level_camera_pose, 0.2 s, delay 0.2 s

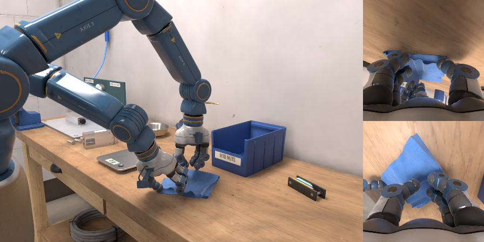R 26 323 851, -6 100 0, 89 5 44, 11, tips 0 -17 115, 15 16 117, -15 16 117. L -36 352 754, 40 86 31, -89 28 37, 45, tips 0 35 116, 15 -33 117, -15 -33 117. Camera 385, 0 23 97, 100 0 0
R506581463494600500589505544011t500500500i500500500m500500500 L491588439540586531411528537045t500500500i500500500m500500500

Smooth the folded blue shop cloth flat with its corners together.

R511581458488599503598511517012 L491589439540586531411528537050t500504501
